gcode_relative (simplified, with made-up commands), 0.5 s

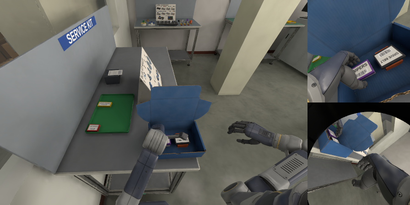R 401 -414 938, 41 27 -87, 57 67 48, 44, tips 15 18 125, 21 76 126, 4 77 126, -13 77 122, -27 79 109. L 425 -61 893, 1 -13 -99, -100 -2 0, 70, tips 15 -4 124, 21 -89 125, 4 -89 125, -13 -89 122, -28 -95 107. Base. Camera 114 -6 1475, 71 -3 -71, -5 -100 0

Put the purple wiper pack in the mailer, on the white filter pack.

T1 G91 G1 X0.0 Y0.0 Z0.0 A0.0 B0.0 C0.0 S43.8
T2 G91 G1 X-1.8 Y4.8 Z35.5 A0.0 B0.0 C0.0 S69.7
T2 M100 (little) 1.1 2.3 1.0
